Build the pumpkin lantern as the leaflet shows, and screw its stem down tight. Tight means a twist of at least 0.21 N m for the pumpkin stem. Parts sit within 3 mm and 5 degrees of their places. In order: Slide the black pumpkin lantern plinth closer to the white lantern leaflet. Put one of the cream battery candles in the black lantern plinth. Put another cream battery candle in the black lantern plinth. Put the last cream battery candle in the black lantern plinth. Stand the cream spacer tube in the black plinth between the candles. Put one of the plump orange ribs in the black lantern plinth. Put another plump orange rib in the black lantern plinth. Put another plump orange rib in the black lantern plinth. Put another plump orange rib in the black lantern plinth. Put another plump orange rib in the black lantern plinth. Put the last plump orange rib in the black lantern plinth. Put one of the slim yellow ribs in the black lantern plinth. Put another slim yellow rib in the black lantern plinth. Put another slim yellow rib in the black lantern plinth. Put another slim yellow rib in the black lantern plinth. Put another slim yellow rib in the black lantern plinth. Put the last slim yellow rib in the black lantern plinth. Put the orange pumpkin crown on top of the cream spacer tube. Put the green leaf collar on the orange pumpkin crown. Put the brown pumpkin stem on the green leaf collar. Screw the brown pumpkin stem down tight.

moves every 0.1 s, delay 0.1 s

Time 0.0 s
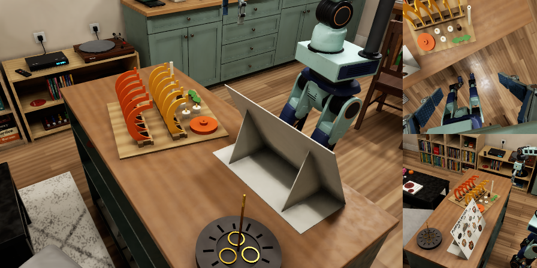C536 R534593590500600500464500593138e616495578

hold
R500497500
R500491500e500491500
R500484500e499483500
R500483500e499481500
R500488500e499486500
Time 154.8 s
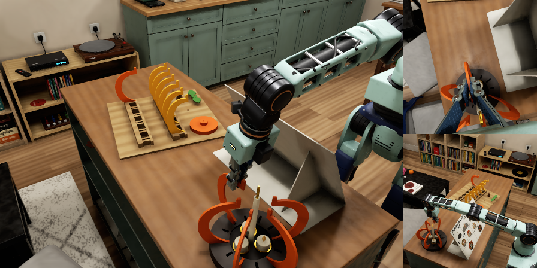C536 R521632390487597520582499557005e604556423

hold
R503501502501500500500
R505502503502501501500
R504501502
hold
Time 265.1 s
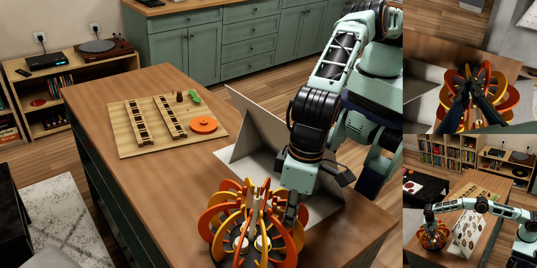C536 R550639368500600500457500410005e597554440

hold
R500500500500500500514
R500500500500500500511
hold
hold
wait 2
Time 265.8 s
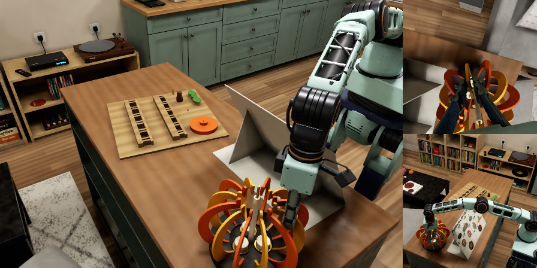C536 R550639368500600500457500410017e597554440

R500499500
R500490500
R500480501
R500476506
R499478512500501499533
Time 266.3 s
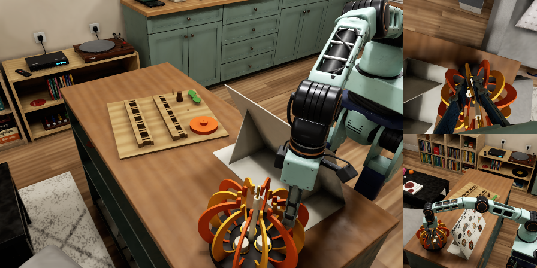C536 R550635368500600500457500410017e597551441

R498477520500502498500
R498476527500502497500
R495479534500502496500
R490485538500503496500
R485492541500504496500
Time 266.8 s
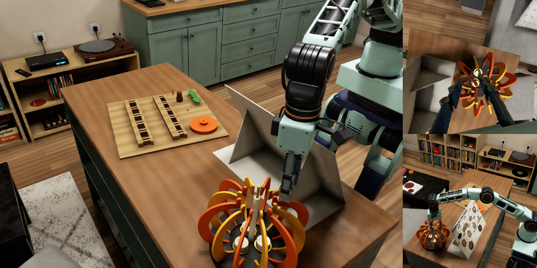C536 R549623379503600499454501411050e595536451

R483496543500505495500
R479501548501506495500
R477505550501506496500
R474509553501507496500
R473511553500507496500
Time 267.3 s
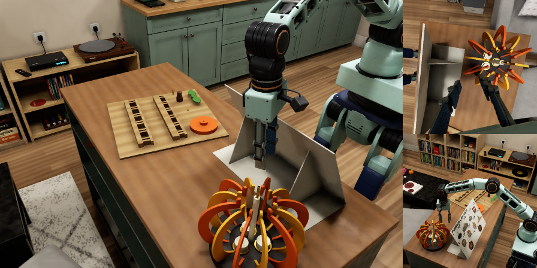C536 R539621404511599498446504416050e589528467

R472514552500507496500
R472515552500507496500
R472516552500508496500
R472516553500509497500
R473516552500509498500
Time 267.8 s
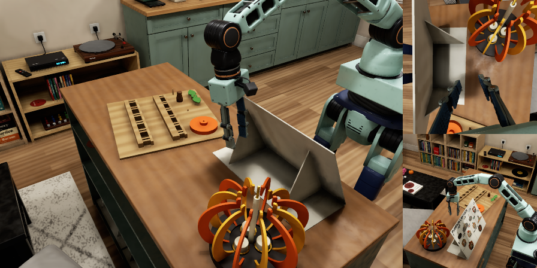C536 R524629433518598496435509425050e580531482

R474516553500509498500
R476517554499509498500
R478516554499511499500
R480515556499512500500
R483513555498513501500
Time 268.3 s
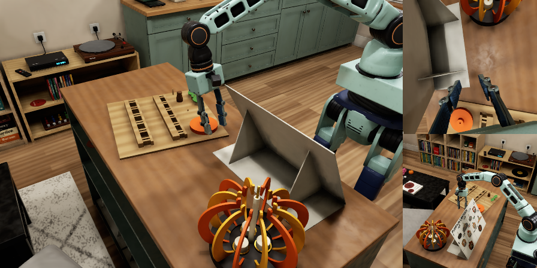C536 R511638462521597491423511437050e573538497

R487512557498515501500
R491510557499517502500
R494509557499519503500
R496508558499519504500
R498508558499519504500
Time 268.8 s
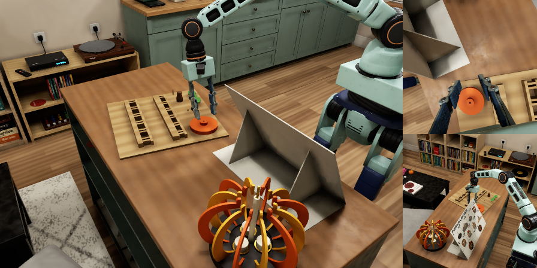C536 R504644492514597482408507462050e573538515

R499507553500518504500
R500505541500515503500
R500503526500510502500
R500501513
R500500504
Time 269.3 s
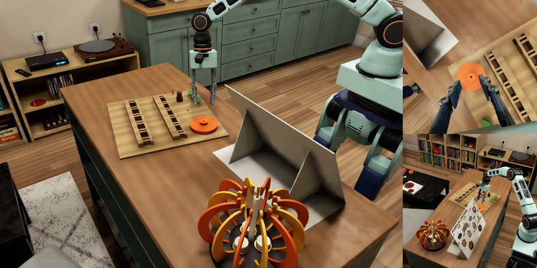C536 R504647517502598479400500491050e578534528

hold
hold
R500512497
R500525494
R499535493
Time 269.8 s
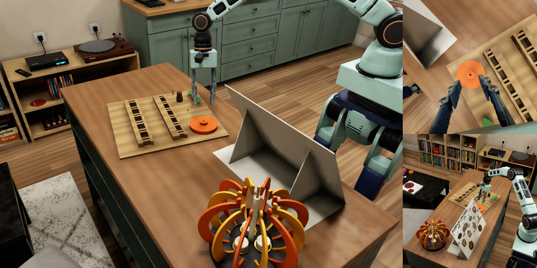C536 R504649518502598479400500491050e578535528

R499538494
R500533496
R500524497
R500512498
R500504499
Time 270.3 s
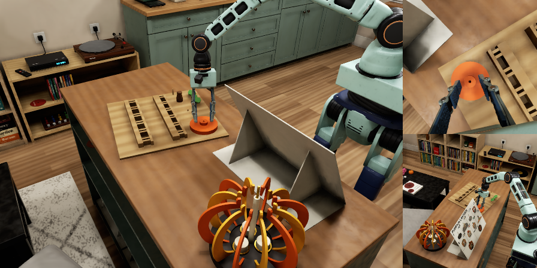C536 R504666515503598479400501491050e573546528

hold
R501500500500500501460
R500500500500500500460
R500500500500500500460
R499500500501500500461
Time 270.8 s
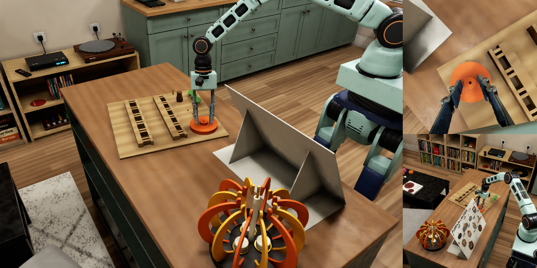C536 R504667515502598479400500491039e573546528

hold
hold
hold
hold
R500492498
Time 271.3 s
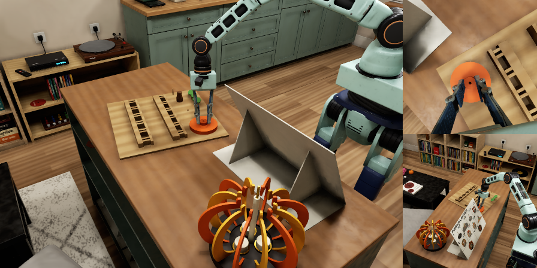C536 R504667515502598480400500491029e573546527

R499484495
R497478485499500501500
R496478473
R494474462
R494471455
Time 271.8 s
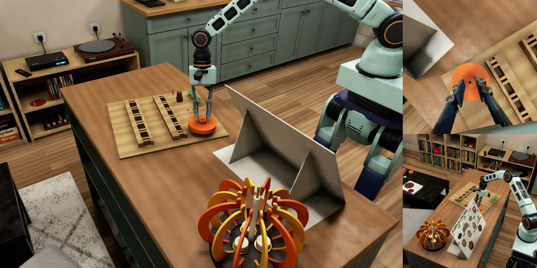C536 R503658506501598479400499491030e574540524

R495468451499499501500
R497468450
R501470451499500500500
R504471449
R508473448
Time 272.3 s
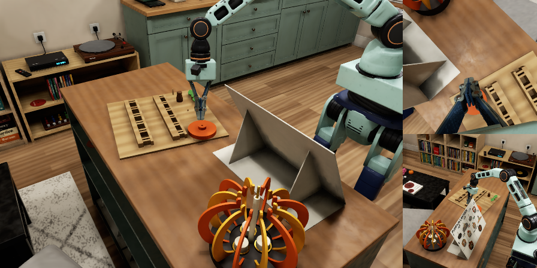C536 R501641480500598478400498491000e576532511

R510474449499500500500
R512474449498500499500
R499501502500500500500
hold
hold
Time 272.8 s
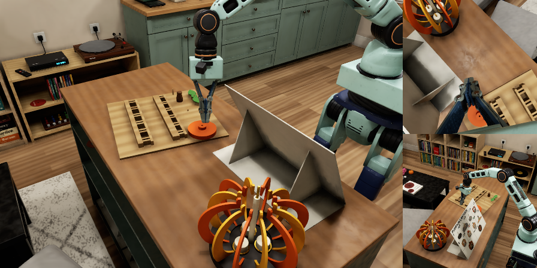C536 R504634466500598479400498491000e580526501

hold
hold
R497504513500499499500
R494508526501498498540
R494512540501498498540
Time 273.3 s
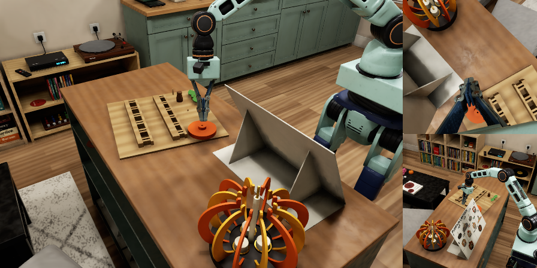C536 R502635470501598478400499490000e579528504

R496515549501499499540
R500517557500500500539
R503517558500501500500
R505516557
R505514552501501501500
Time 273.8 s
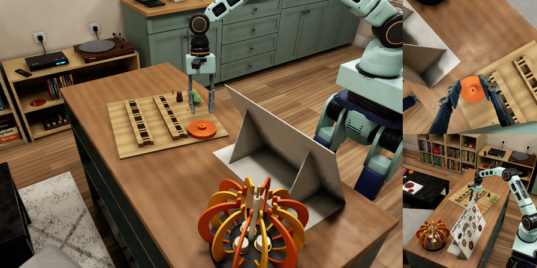C536 R502644497503598479401501489050e577532517

R504511538
R502507525500501500500
R501503512
hold
R500500500501500500500
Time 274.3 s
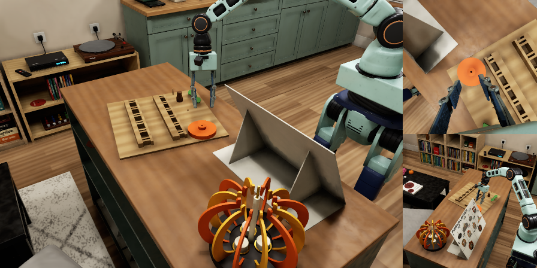C536 R504648513502598479400500491050e578534527

hold
R499502499
R499511494
R497522489
R497532487
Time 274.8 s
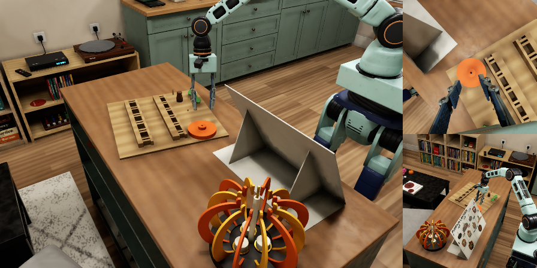C536 R503651511502598479400500491050e577535526

R497536489
R499532493
R500526496
R500514499
hold
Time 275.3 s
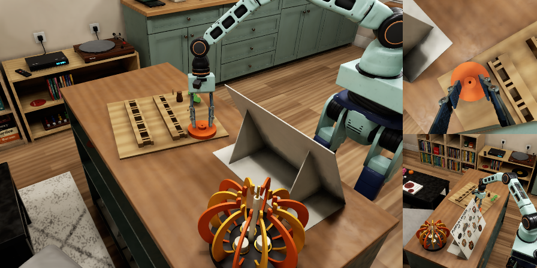C536 R502667507502598479400501491050e572546524

R500500500
R500500500500500500460
R500500500500500500460
R500500500500500500460
R500500500500500500460
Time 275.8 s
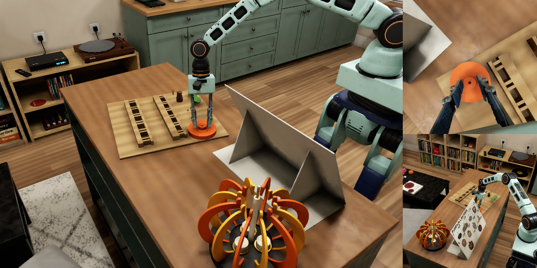C536 R502667507502598479400500491034e571547524

R500500500
hold
hold
hold
R500490498
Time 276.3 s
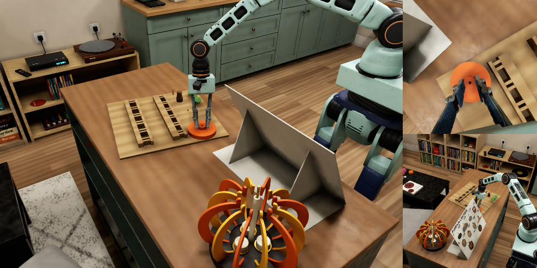C536 R502667507502598479400500491029e571547524

R500480495
R499470486
R498466475499500500500
R496463466
R496462461499500499500
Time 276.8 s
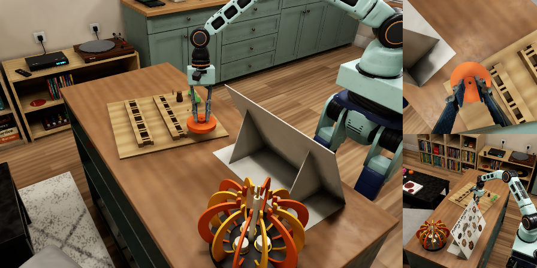C536 R502654499501598479400500491029e574539521

R497464457498501499500
R500469455
R504472452
R507473449498500499500
R511475448
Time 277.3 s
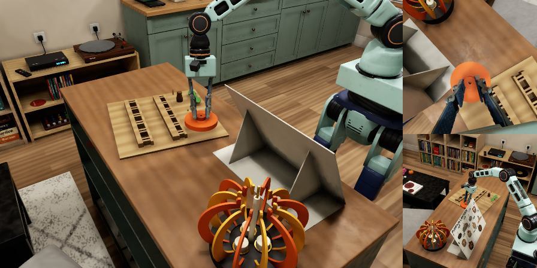C536 R502636475502597477400500492029e577531509

R512475447498501500500
R515476444
R516477444499500499500
R516479445499500499500
R516479447
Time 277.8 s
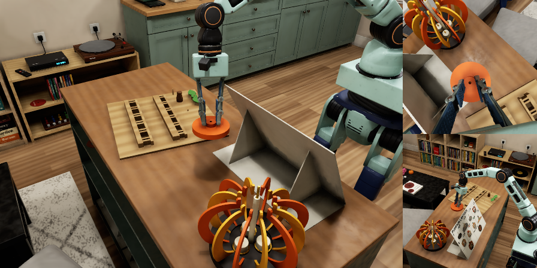C536 R509624445503597475400501493029e582524496

R518479446499500500500
R519479445
R518481445
R518482445499499499500
R519485445
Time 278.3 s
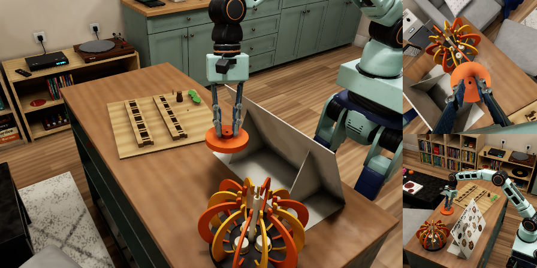C536 R518613416503597474400501493029e587522482

R519487445500500500500
R518492448501500501500
R517497451501500501500
R515503458502500500500
R512508465502500500500
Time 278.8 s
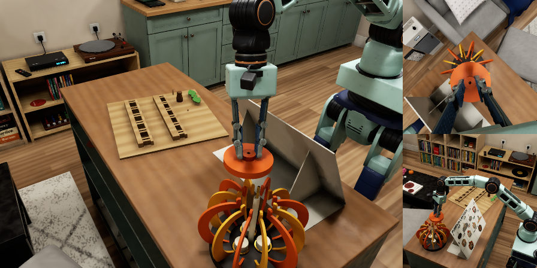C536 R528608388503597476400501492029e590528466

R509511473502500501500
R506510481
R503506490501500501500
hold
hold
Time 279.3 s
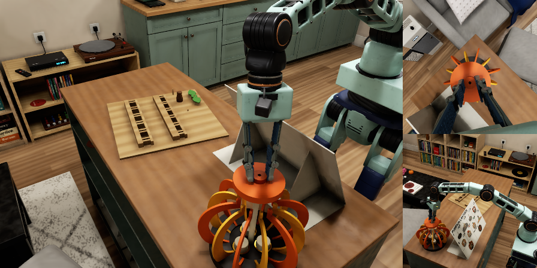C536 R532613377502598480400500492029e591538454

hold
hold
R501502500
R502504501
R502505501
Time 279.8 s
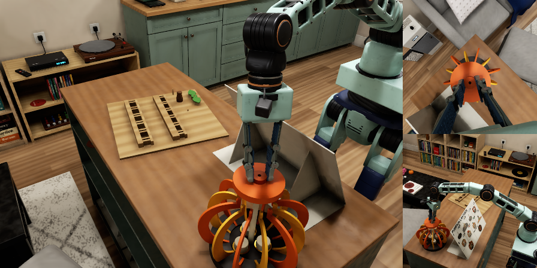C536 R532613377502598479400500492029e591538455

R501505501
R500505499
R500505499
R500504499
R500503499
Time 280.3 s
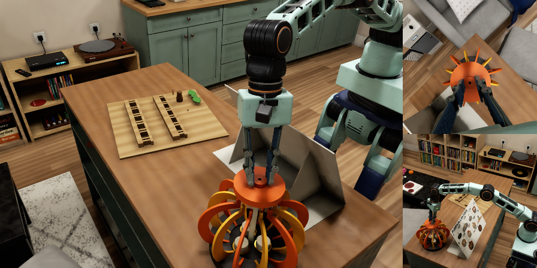C536 R532616377502598479400500492029e591538455

R500502499
R500503499
R500504500
R500505501
R500506501
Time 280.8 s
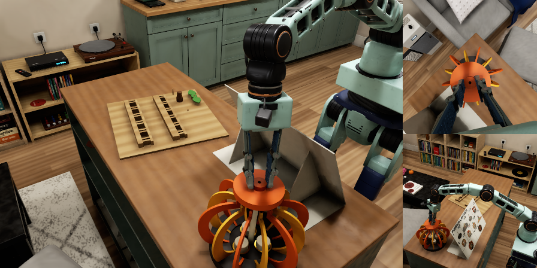C536 R532618377502598479400500492029e591538454

R500506501
R500506500
R500505500
R500505500
R500505500
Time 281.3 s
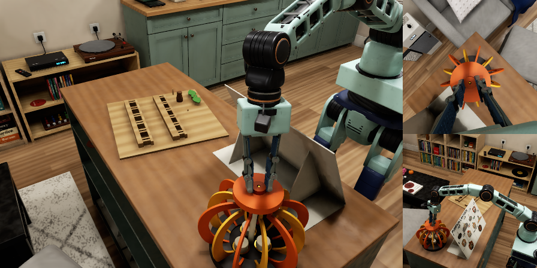C536 R532621377502598479400500492029e591539454

R500505500
R500505500
R500505500
R500505500
R500503500
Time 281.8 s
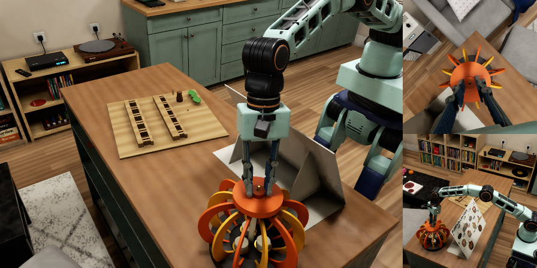C536 R532624377502598479400500492029e590540454

R500502500
R500502500
R500502500
hold
R500501501
hold
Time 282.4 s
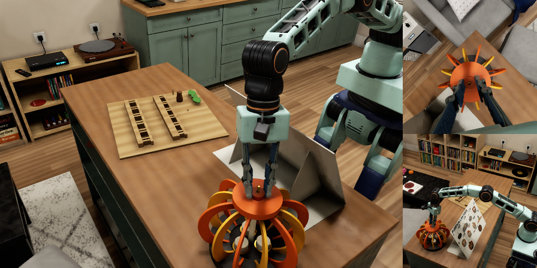C536 R532625377502598479400500492029e590540454

hold
hold
R500501500500500500514
hold
hold
hold
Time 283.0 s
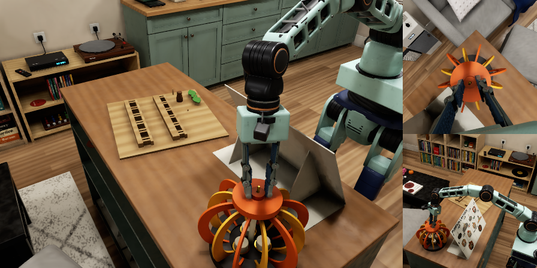C536 R532625377502598479400500492037e590540454

hold
hold
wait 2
R499490501
R499481503
R499481507
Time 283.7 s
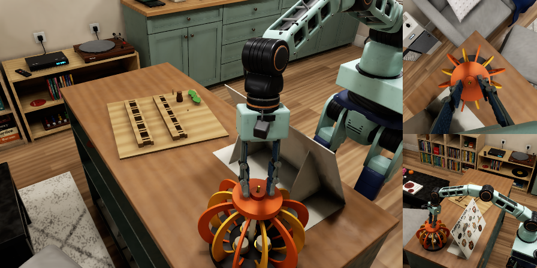C536 R532622377502598479400500492043e590540455

R497490512500499500512
R493498524501498499500
R490504536502498499500
R486508548502498498500
R485510554502497498500
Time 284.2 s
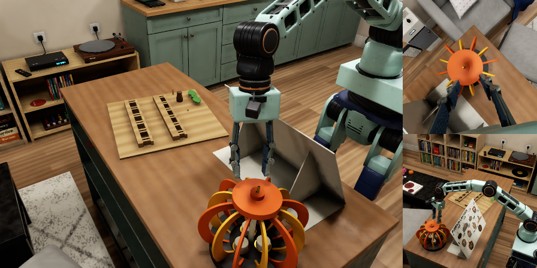C536 R529620390503598481401501490055e589533461

R483512556502497498500
R483513555502497498500
R482513555502497499500
R482514554503498499500
R482515556503498499500
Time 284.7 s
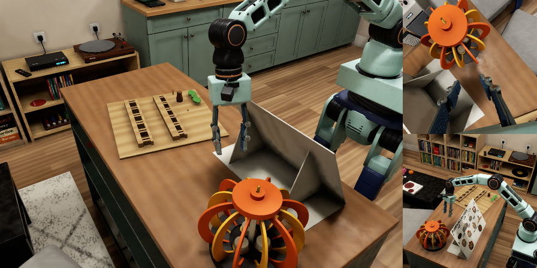C536 R519626420507598484401504484055e584529476

R483516555503498499500
R483515555502498499500
R483515554502499499500
R483515556503499499500
R484515555
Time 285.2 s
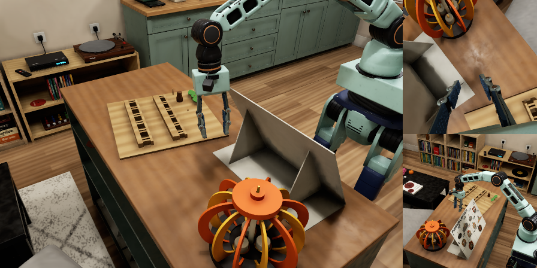C536 R510635450509599488402507482055e578531490

R485515555502499500500
R486514556502499501500
R488515557503499501500
R490514556
R491513557502500501500
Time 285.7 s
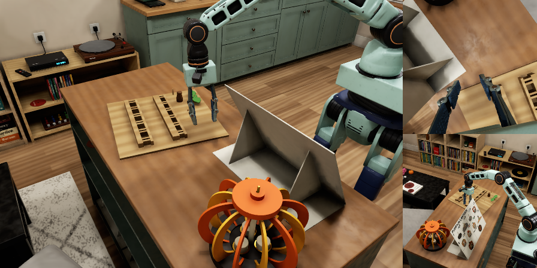C536 R503643480510599492402508480055e574536502

R492513558502500502500
R493512557502501502500
R494512558502501502500
R494513559502501502500
R495512559502500502500
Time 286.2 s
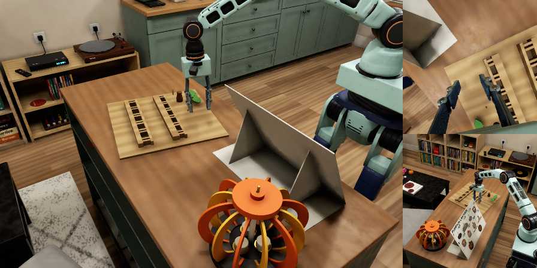C536 R499650512507600495402506481055e573540516

R496511558502500502500
R496512558502501503500
R496512557502501503500
R497511559502501502500
R497510555502501502500
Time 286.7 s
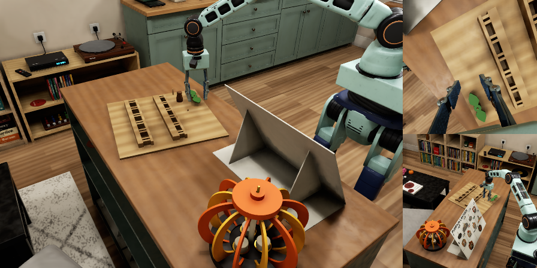C536 R497656543503600498402503482055e573547530

R497510550502501502500
R498508538
R498505526501500502500
R499502513
hold
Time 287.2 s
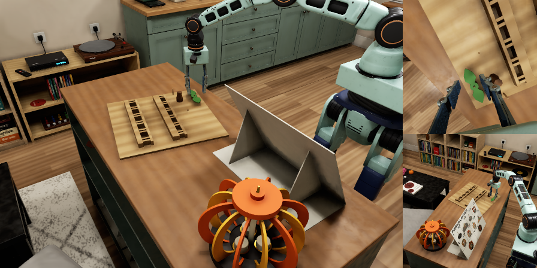C536 R496660564500600500401500483055e574557540

hold
R500511498
R500521498
R499525498
R499520499
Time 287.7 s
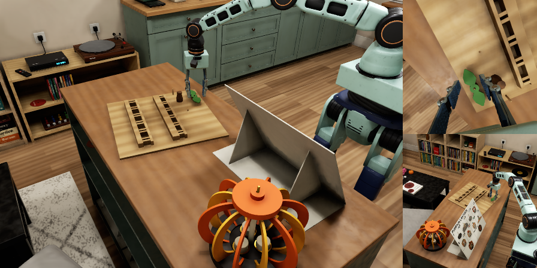C536 R496666564500600500401500483055e573559541

R501512499
R500503500
hold
R500500500500500500460
R500500500500500500460
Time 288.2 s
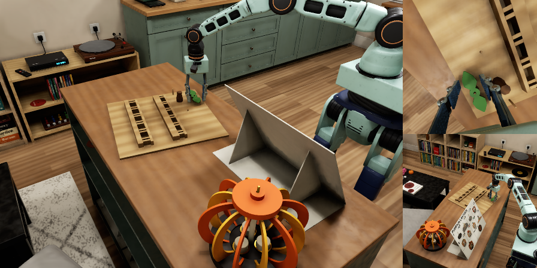C536 R496670564500600500401500483055e573563540

R500500500500500500460
R500500500500500500460
R500500500500500500463
hold
hold
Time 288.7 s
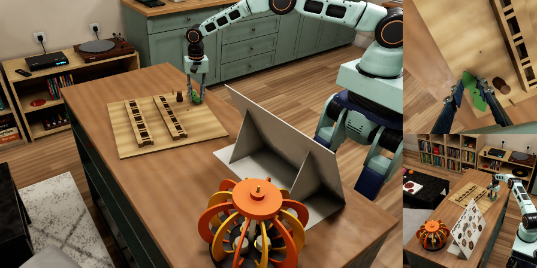C536 R496670564500600500401500483035e573563540

hold
R500492498500501500500
R500484495500503500500
R500480485501508500500
R500481473501514499500
R500478461501520498500
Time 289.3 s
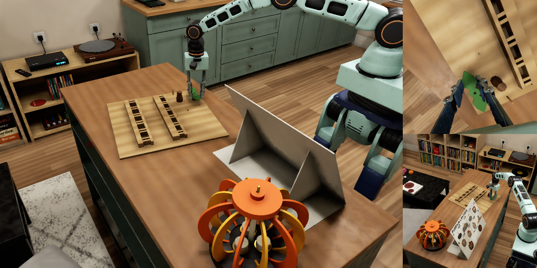C536 R496665561500600500401500489035e573557539

R500474453500525498500
R500472448500527499500
R500474447500528499500
R500477447499528498500
R499477445499529498500
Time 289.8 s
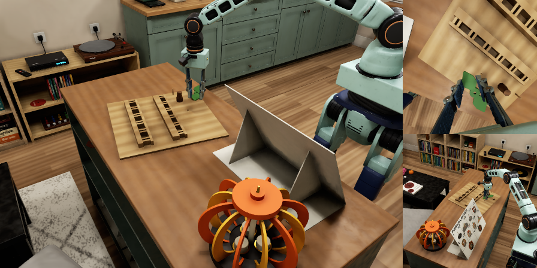C536 R496651536501600501406501534035e573542523

R500478445499529499500
R500479444499529499500
R501480444499529499500
R501481444499529499500
R502481445499528500500
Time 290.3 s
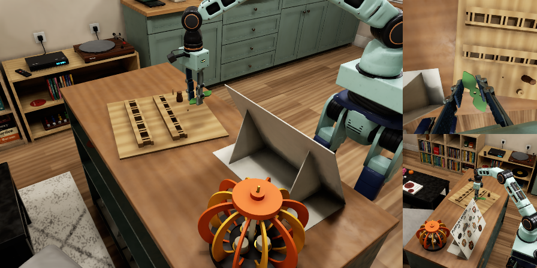C536 R496639506502600499437502578035e575534506

R502481444499529500500
R504481443499529500500
R506482444500529499500
R509483446500529499500e511496466
R510482444500529499500
